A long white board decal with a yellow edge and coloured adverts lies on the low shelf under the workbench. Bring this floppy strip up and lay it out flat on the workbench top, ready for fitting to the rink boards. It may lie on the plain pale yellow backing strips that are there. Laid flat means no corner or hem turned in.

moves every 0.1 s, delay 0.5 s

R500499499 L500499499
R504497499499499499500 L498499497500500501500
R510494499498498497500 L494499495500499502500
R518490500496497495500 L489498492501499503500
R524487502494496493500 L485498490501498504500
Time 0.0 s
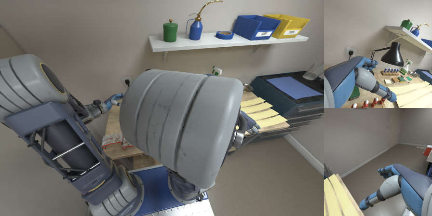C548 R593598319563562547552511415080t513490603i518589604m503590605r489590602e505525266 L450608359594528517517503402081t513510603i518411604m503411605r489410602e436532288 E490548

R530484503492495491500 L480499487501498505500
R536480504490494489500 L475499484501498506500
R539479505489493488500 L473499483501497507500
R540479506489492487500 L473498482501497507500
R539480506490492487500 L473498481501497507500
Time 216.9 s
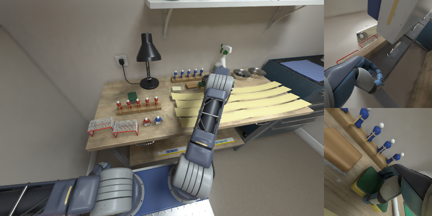C548 R591638442500600506491494599048t513502604i517564606m503562606r489570602e561571344 L424678294540565565467576445000t514466590i516458591m506462553r492464547e376589246 E490548

Ri500514499m500514499r500505500
Rt499491500i501531497m501530498r500517500
Rt499486498i501537494m501535497r500517500
Rt500486497i500522495m501529495
Rt500494499i500503499m500509499r500507500
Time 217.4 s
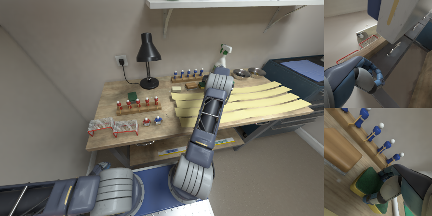C548 R591638442500600506491494599045t513502604i517560606m503558606r489570602e561571344 L424678294540565565467576445000t514466590i516458591m506462553r492464547e376589246 E490548

Rt500499500i500494503m499498501
Ri500496502m499493503
hold
hold
Rm500499500
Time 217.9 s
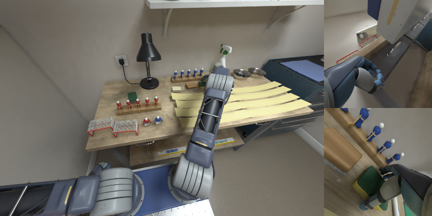C548 R589638441500600506492495599080t513488602i518593602m504597603r489588602e558571344 L421678295540565565466576445000t514466590i516458591m506462553r492464547e372589247 E490548

hold
hold
hold
hold
hold
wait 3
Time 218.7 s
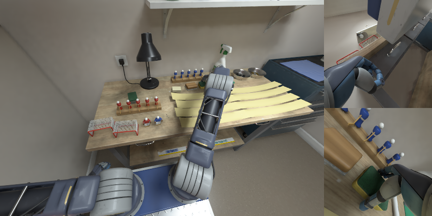C548 R591638442500600506491494599080t512489603i518589604m503589605r489591602e561571344 L424678294540565565467576445000t514466590i516458591m506462553r492464547e376589246 E490548

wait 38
R501492499
R501484499
R500474499501500500500
R500469498502500500500
R501467496508499501500
R503472494513499501500
R504479494512499501500
R502488495509499501500
R501494496
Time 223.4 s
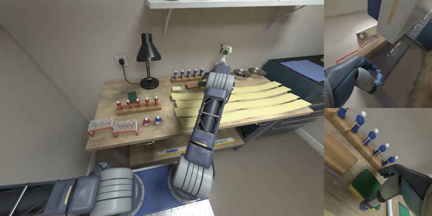C548 R589629441500600507492493599080t512489603i518589604m503589605r489591602e558568342 L421678295540565565466576445000t514466590i516458591m506462553r492464547e372589247 E490548

hold
hold
hold
hold
R502496493502500500500
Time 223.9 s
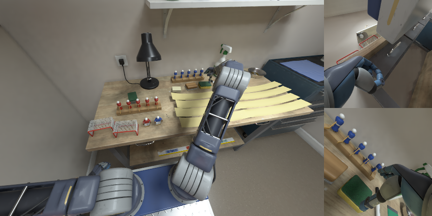C548 R591620439498597524490476597080t512489603i518589604m503589605r489591602e562559333 L421678295540565565466576445000t514466590i516458591m506462553r492464547e372589247 E490548

R503491486503501500500
R506486478504503500500
R507483473506503501500
R510480464508503501500e509473462
R512479456509504501500e511473454
R513483452509505501500
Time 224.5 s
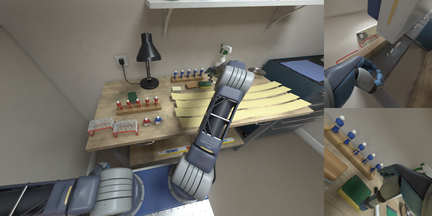C548 R591618437499596526491474596080t512489603i518589604m503589605r489591602e563556330 L421678295540565565466576445000t514466590i516458591m506462553r492464547e372589247 E490548

R515489450508504500500
R515494450506502500500
R515498450
R515499451502500500500
R516499451
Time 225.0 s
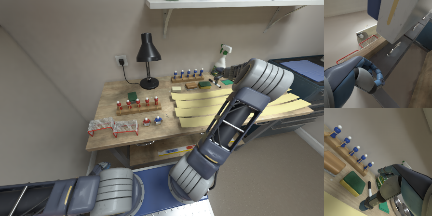C548 R599608418499592540498460592080t512489603i518589604m503589605r489591602e572543309 L424678294540565565467576445000t514466590i516458591m506462553r492464547e376589246 E490548

R517500450501500500500
R517500450501499501500
R516500451501499501500
R516500451501500500500
R516499450501500500500
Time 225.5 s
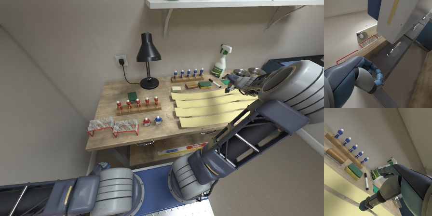C548 R605607389501589546500454589080t512489603i518589604m503589605r489591602e568535289 L421678295540565565466576445000t514466590i516458591m506462553r492464547e372589247 E490548

R517499450502500500500
R516500450
R515501451501499501500e501499482
R513504451499497501500e505501482
R513508452498494500500
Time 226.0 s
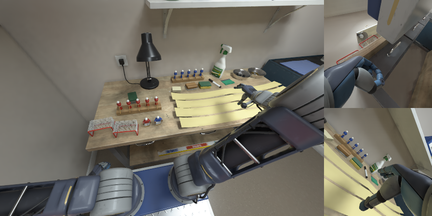C548 R613607365501588548500452588080t512489603i518589604m503589605r489591602e564531279 L421678295540565565466576445000t514466590i516458591m506462553r492464547e372589247 E490548

R512517455497493500500
R511525459496492500500e519511495
R509526466496493500500e519512498
R506524474497494500500
R505519481498496500500
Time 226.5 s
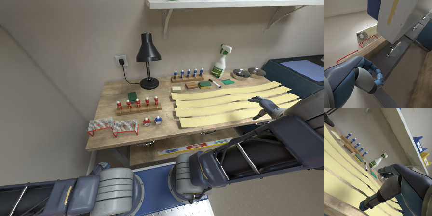C548 R623609340498587548495452587080t512489603i518589604m503589605r489591602e569531270 L424678294540565565467576445000t514466590i516458591m506462553r492464547e376589246 E490548

R503513487498497500500
R502507492
hold
hold
hold
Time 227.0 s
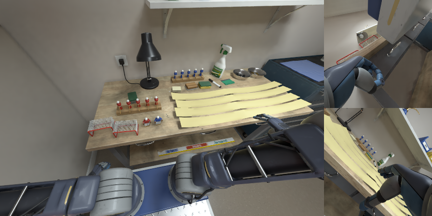C548 R624621322494590543486456589080t512489603i518589604m503589605r489591602e575537267 L421677295540565565466576445000t514466590i516458591m506462553r492464547e372589248 E490548

hold
R500499500
hold
R500500500
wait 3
L500500500
R500502499 L500502500
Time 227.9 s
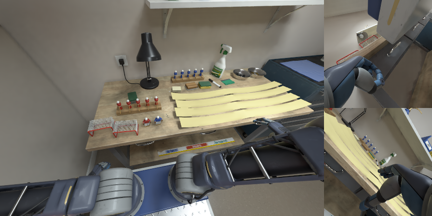C548 R625623321493591542485458589080t512489603i518589604m503589605r489591602e576538266 L421678295540565565466576445000t514466590i516458591m506462553r492464547e372589247 E490548

R500506499e500506500 L500506499e500506500
R500510499e500511500 L500509499e500510500
R500512500e499514500 L500512499e501513500
R500514500e499516500 L500515500e500515500
R500518499e500519500 L500519500e500519500
R500521499e501521500 L500521499e500522500
R500524499e503523500 L500524499e499525500
R500526499e503523500 L500525500e499526500
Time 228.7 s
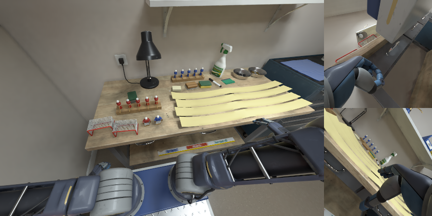C548 R625625321493591542485457589080t512489603i518589604m503589605r489591602e577540266 L421679295540564565466576445000t514466590i516458591m506462553r492464547e372592248 E490548

R500524499e502523500 L500523500e499524500
R500521500e500521500 L500520499e500521500
R500519500e500520500 L500519499e500520500
R500519499e500520500 L500519500e500520500
R500520499e500521500 L500520500e500521500
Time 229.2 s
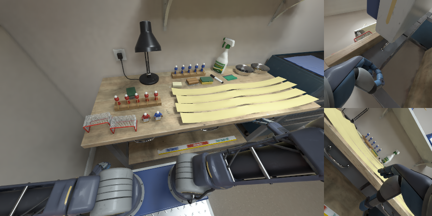C548 R627627325493591542484457589080t512489603i518589604m503589605r489591602e580542270 L423681297540564565467576445000t514466590i516458591m506462553r492464547e374594250 E490548

R500521499e500522500 L500521499e500522500
R500521500e501522500 L500521499e500522500
R501520499e500521500 L500520500e500521500
R501519499e500521500 L500519500e500520500
R500520499e500521500 L500520499e500521500
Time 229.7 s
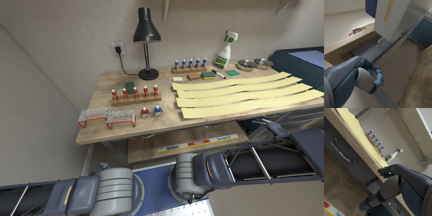C548 R626626322492591542483458589080t512489603i518589604m503589605r489591602e580541267 L423680293539564566467576444000t514466590i516458591m506462553r492464547e375593244 E490548

R500520500e500521500 L500520499e500521500
R500520500e500521500 L500520500e500520500
R500519499e499520500 L500519500e500520500
R500519499e499520500 L500519499e500520500
R500521499e501521500 L501521499e500522500
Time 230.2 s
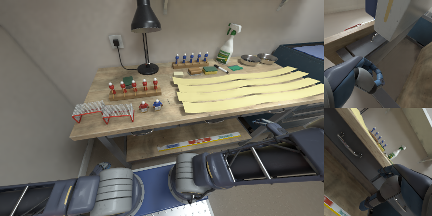C547 R622626322493591542484457589080t512489603i518589604m503589605r489591602e576541267 L419680294540564565467576445000t514466590i516458591m506462553r492464547e370593246 E490548

R500521500e501521500 L501521500e500522500
R500520500e500521500 L500520500e500521500
R500519499e500521500 L500519500e500520500
R500519499e500520500 L500519499e500519500
R500519499e500520501 L500519499e500519500
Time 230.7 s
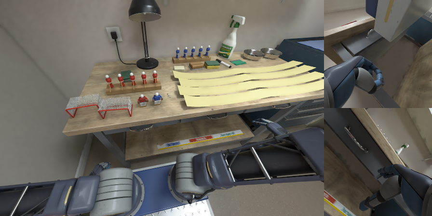C548 R626628320493591542485458589080t512489603i518589604m503589605r489591602e579543266 L422682294540564565467576445000t514466590i516458591m506462553r492464547e373595246 E490548

R500521500e501521501 L500521500e500521500
R500521500e501521500 L500520500e500521500
R500519500e500520500 L500519500e500519500
R500519499e500520500 L500519499e500520500
R500519499e500520500 L500519499e500520500
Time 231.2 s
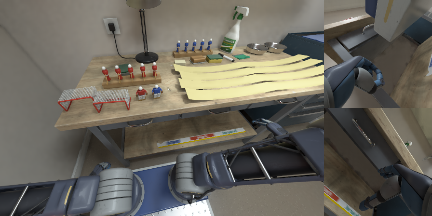C548 R627626318493591542484457589080t512489603i518589604m503589605r489591602e580541263 L423680290540565565467576445000t514466590i516458591m506462553r492464547e375593242 E490548

R500520499e500520500 L500520500e500520500
R500520500e500521500 L500520500e500520500
R500520500e500521500 L500520500e500520500
R501520499e500521500 L500520499e500521500
R501520499e500521500 L500520499e500521500
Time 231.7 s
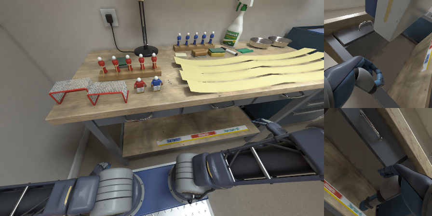C548 R623625323493591542485458589080t512489603i518589604m503589605r489591602e576538269 L420679296540564565467576445000t514466590i516458591m506462553r492464547e371591249 E490548

R500520500e500521500 L500520500e500521500
R500520500e500521500 L500520500e500521500
R500520499e500521500 L500520500e500520500
R500521499e500521500 L500520500e500521500
R500520500e500521500 L500520500e500520500
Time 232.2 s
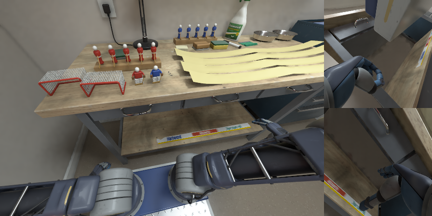C548 R625625321493591542485458589080t512489603i518589604m503589605r489591602e578540267 L421679295540564565466576445000t514466590i516458591m506462553r492464547e373592247 E490548

R500517500e498520500 L500518499e501518500
R500514499e496518500 L500514499e502514500
R500511499e498514500 L500510500e501511500
R500507500e500509500 L501507500e500508500
R500504500500499499500e500505500 L500505500
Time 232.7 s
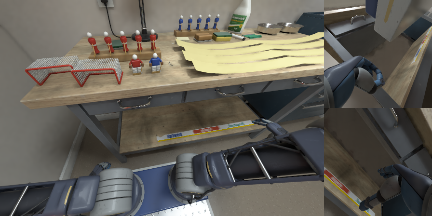C548 R623628321493591542486458589080t512489603i518589604m503589605r489591602e575543267 L419683297541564565466576445000t514466590i516458591m506462553r492464547e369595249 E490548

Re501502500
R501500499500500500500
hold
hold
hold
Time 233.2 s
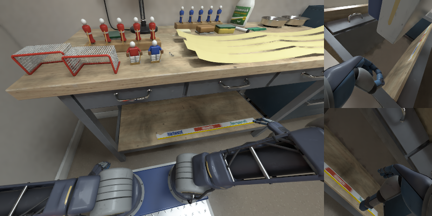C548 R622621319493591542484458589080t512489603i518589604m503589605r489591602e574536265 L418676294540565565466576445000t514466590i516458591m506462553r492464547e370587246 E490548

R498507501499500500500t500515502i500491501m500491500r500490500
R496516503498499499500t500517502i500488501m500488500r500488500
R494524506497499499500t500515501i500487500m500489500r500489499
R493531509496499499500t500511500i500489500m500488500r500489499
R491539513495498499500t500510500i500489500m500488500r500488500
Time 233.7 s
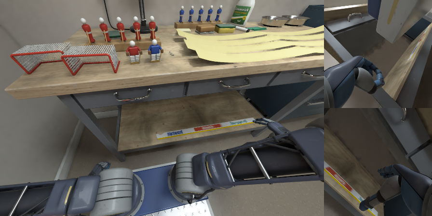C548 R622621319493591542484458589080t512489603i518589604m503589605r489591602e574535265 L418675294540565565466576445000t514466590i516458591m506462553r492464547e369587246 E490548

R488546516493497499500t500505500i500490500m500488500r500488500
R487548519492497498500t500504500i500495500m500495500r500495500
R486546522493498498500t500503500i500497500m500496500r500496500
R486545524493498498500t501507499i500496499m500498499
R485544526492498498500t500502500i500499500m500498500
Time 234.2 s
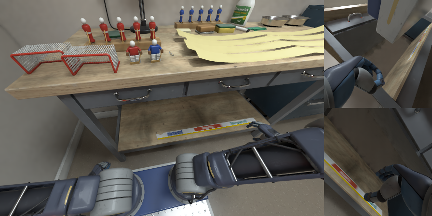C548 R619635323494593536482464591049t512509605i518570606m503572605r489572602e580540267 L418675294540565565466576445000t514466590i516458591m506462553r492464547e369587246 E490548

R485541530491497498500t500508498i500495499m500496499
R484539532491497497500t500499500i500501500m500499500
R484537535491497497500t500498500
R484534536491497498500
R486527534492497498500m500501500
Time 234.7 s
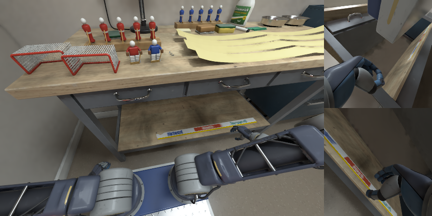C548 R611661335495597522477478595034t513516604i518563605m503564605r489565602e591551277 L418675294540565565466576445000t514466590i516458591m506462553r492464547e369587246 E490548

R488521529494498498500
R491515522496499498500
R494510516497499499500
R497505509
hold
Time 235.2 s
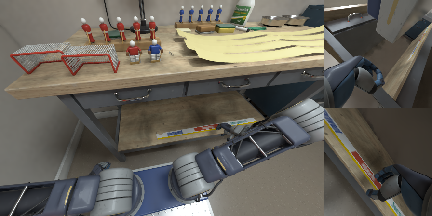C548 R603680353498600505470495595035t513515604i518563605m503563605r489565602e595563296 L418675294540565565466576445000t514466590i516458591m506462553r492464547e369587246 E490548

hold
hold
Re495498506
Re488495517
Re482494526
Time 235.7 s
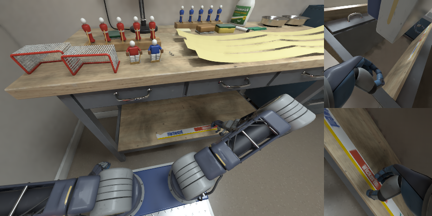C548 R601685360500600500469500595035t513515604i518563605m503563605r489565602e594567303 L418675294540565565466576445000t514466590i516458591m506462553r492464547e369587246 E490548

Re479496529
Re478498529
Re478500529
Re477502529
Re476505529
Re475507529
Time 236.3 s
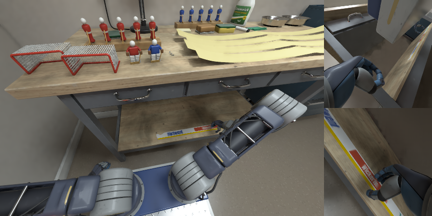C548 R601685360500600500469500595035t513515604i518563605m503563605r489565602e588565313 L418675294540565565466576445000t514466590i516458591m506462553r492464547e369587246 E490548

R500499500500500500500
L500500500
R500499500
hold
hold
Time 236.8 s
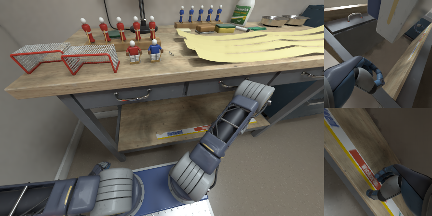C548 R601685360500600501469499595036t513515604i518564605m503563605r489565602e580565324 L418675294540565565466576445000t514466590i516458591m506462553r492464547e369587246 E490548

R500499500
Re504499495
hold
Re507499492
hold
hold
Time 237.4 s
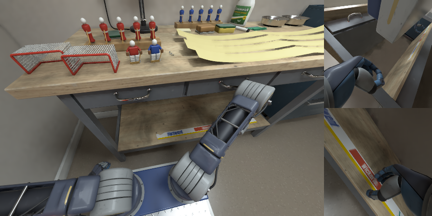C548 R601685360500600500470500595036t513515604i518564605m503563605r489565602e580565323 L418675294540565565466576445000t514466590i516458591m506462553r492464547e369587246 E490548

hold
hold
R498504505
R496509512
R493515519
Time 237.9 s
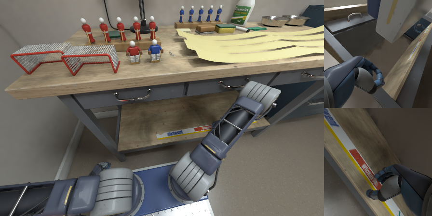C548 R601685360500600500470500595036t513515604i518564605m503563605r489565602e582565321 L418676293540565565466576445000t514466590i516458591m506462553r492464547e369587246 E490548

R492517523
R492516520
R500499501
hold
hold
hold
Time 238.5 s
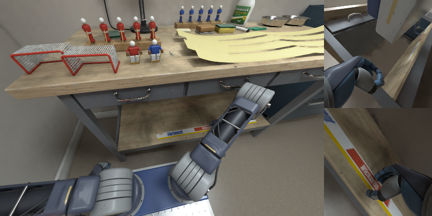C548 R600689364500600500470500595036t513515604i518564605m503563605r489565602e582569324 L418675293540565565466576445000t514466590i516458591m506462553r492464547e369587246 E490548

hold
hold
Re505500494
hold
Re506499493
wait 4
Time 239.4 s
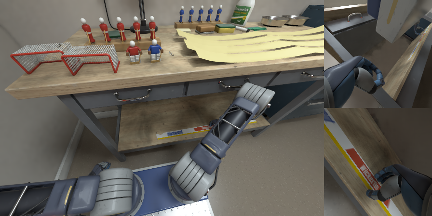C548 R600689365500600500470500595036t513515604i518564605m503563605r489565602e583569322 L418676294540565565466576445000t514466590i516458591m506462553r492464547e369587246 E490548

R500500499
R497502499499500501500e503502498
R493506497497499503500e508504494
R489509496496498504500e513507489
R487510497496497504500e518510484
R488509500496498503500e521512480
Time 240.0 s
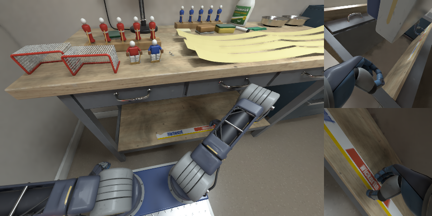C548 R600689365500600500469500595036t513515604i518564605m503563605r489565602e584569321 L418676293540565565466576445000t514466590i516458591m506462553r492464547e369587246 E490548

R492506503e522513477
R498502508500499500500e522513475
R503497512502500498500e520512474
R508492514504502496500e516510477
R509491513505503496500e513508479
